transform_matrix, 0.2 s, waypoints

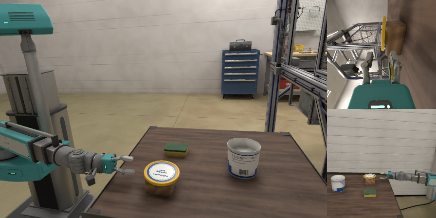R 224 735 863, 0 100 0, 0 0 -100, 38. Camera 820 1012 1267, -92 -23 -31, -23 97 -5
matrix: 1.000 0.000 -0.001 0.224 0.001 0.004 1.000 0.735 0.000 -1.000 0.004 0.863; gripper: 0.038

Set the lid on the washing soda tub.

matrix: 1.000 -0.002 -0.001 0.229 0.001 -0.022 1.000 0.754 -0.002 -1.000 -0.022 0.858
